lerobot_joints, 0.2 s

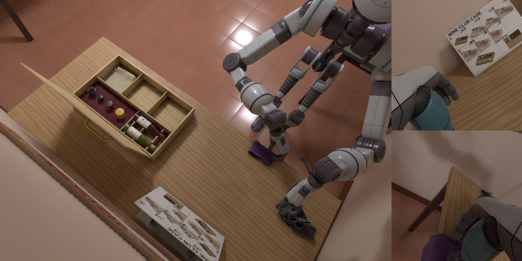R joints 65 30 -56 109 52 -68 -14, 645 42 863, 15 -4 -99, 31 95 1, 23, tips 22 36 153, 30 80 155, 6 80 155. L joints 76 27 -36 88 32 -81 26, 897 171 1025, 7 -1 -100, -99 10 -8, 75, tips 21 -10 153, 30 -105 155, 5 -106 154. Torso joints 482. Base. Camera 1336 -141 2197, -37 -17 -91, -58 81 8
{"right_j1.pos": 64.8, "right_j2.pos": 30.3, "right_j3.pos": -55.6, "right_j4.pos": 109.2, "right_j5.pos": 52.5, "right_j6.pos": -67.7, "right_j7.pos": -14.0, "right_grip.pos": 20, "right_thumb_x.pos": 21.7, "right_thumb_y.pos": 36.2, "right_thumb_z.pos": 153.3, "right_index_x.pos": 29.7, "right_index_y.pos": 79.6, "right_index_z.pos": 154.8, "right_middle_x.pos": 6.0, "right_middle_y.pos": 80.4, "right_middle_z.pos": 154.6, "left_j1.pos": 75.6, "left_j2.pos": 27.1, "left_j3.pos": -35.6, "left_j4.pos": 88.4, "left_j5.pos": 32.2, "left_j6.pos": -81.4, "left_j7.pos": 25.9, "left_grip.pos": 63, "left_thumb_x.pos": 21.0, "left_thumb_y.pos": -10.1, "left_thumb_z.pos": 153.2, "left_index_x.pos": 29.9, "left_index_y.pos": -105.3, "left_index_z.pos": 154.9, "left_middle_x.pos": 5.4, "left_middle_y.pos": -105.8, "left_middle_z.pos": 154.5, "t1.pos": 481.8, "forward.pos": 0.0, "left.pos": 0.0, "turn_left.pos": 0.0}

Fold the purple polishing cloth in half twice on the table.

{"right_j1.pos": 64.0, "right_j2.pos": 29.5, "right_j3.pos": -56.1, "right_j4.pos": 109.4, "right_j5.pos": 49.7, "right_j6.pos": -67.2, "right_j7.pos": -12.4, "right_grip.pos": 13, "right_thumb_x.pos": 21.7, "right_thumb_y.pos": 40.1, "right_thumb_z.pos": 153.3, "right_index_x.pos": 29.7, "right_index_y.pos": 74.2, "right_index_z.pos": 154.8, "right_middle_x.pos": 6.0, "right_middle_y.pos": 75.4, "right_middle_z.pos": 154.6, "left_j1.pos": 75.6, "left_j2.pos": 27.1, "left_j3.pos": -35.6, "left_j4.pos": 88.4, "left_j5.pos": 32.2, "left_j6.pos": -81.3, "left_j7.pos": 25.9, "left_grip.pos": 63, "left_thumb_x.pos": 21.1, "left_thumb_y.pos": -10.3, "left_thumb_z.pos": 153.2, "left_index_x.pos": 29.9, "left_index_y.pos": -105.2, "left_index_z.pos": 154.9, "left_middle_x.pos": 5.5, "left_middle_y.pos": -105.5, "left_middle_z.pos": 154.5, "t1.pos": 481.8, "forward.pos": 0.0, "left.pos": 0.0, "turn_left.pos": 0.0}
